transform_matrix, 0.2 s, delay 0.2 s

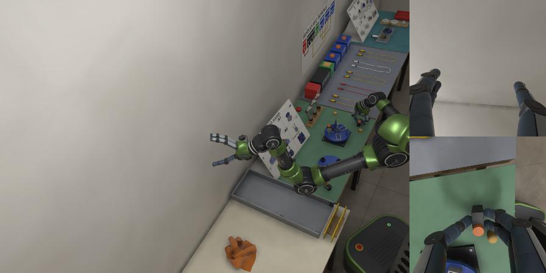R 595 -253 833, 0 0 -100, -93 -37 0, 18, tips 0 -17 146, 12 19 146, -12 17 147. L 452 812 1509, 55 83 12, -4 17 -98, 126, tips 0 75 145, 12 -74 147, -12 -74 146. Base. Camera -433 1137 2592, 66 -22 -72, -50 -84 -20
right matrix: 0.368 -0.930 0.000 0.595 -0.930 -0.368 0.001 -0.253 -0.001 -0.001 -1.000 0.833; gripper: 0.018; thumb: 0.000 -0.017 0.146; index: 0.012 0.019 0.146; middle: -0.012 0.017 0.147
left matrix: 0.837 -0.041 0.545 0.452 -0.531 0.175 0.829 0.812 -0.129 -0.984 0.125 1.509; gripper: 0.126; thumb: 0.000 0.075 0.145; index: 0.012 -0.074 0.147; middle: -0.012 -0.074 0.146
base: 0.000 0.000 0.000

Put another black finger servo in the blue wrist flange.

right gripper: 0.002; thumb: 0.000 -0.010 0.143; index: 0.012 0.014 0.146; middle: -0.012 0.011 0.145
left matrix: 0.837 -0.041 0.545 0.451 -0.531 0.175 0.829 0.812 -0.129 -0.984 0.124 1.509; middle: -0.012 -0.075 0.146
